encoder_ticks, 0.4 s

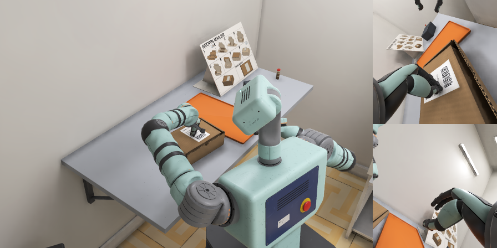R joints -1 52 6 131 2 -37 73, 507 -345 170, 83 7 -56, 56 -5 83, 35, tips 12 16 105, 18 63 105, 3 63 105. L joints 110 17 -102 67 102 -36 24, 574 -142 84, 14 5 -99, -48 87 -3, 0, tips 11 -41 102, 17 -36 103, 4 -39 104. Torso joints 206. Base. Camera -450 700 1098, 64 -50 -59, -62 -79 0
2042,2644,2111,3539,2070,1629,2881,35,12,16,105,18,63,105,3,63,105,3301,2244,891,2807,3207,1636,2326,0,11,-41,102,17,-36,103,4,-39,104,206,0,0,2048

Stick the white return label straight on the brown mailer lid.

2040,2643,2113,3542,2070,1627,2881,35,13,16,105,18,63,105,3,63,105,3351,2259,851,2898,3148,1660,2445,0,18,-71,81,15,-17,90,5,-29,98,206,0,0,2048
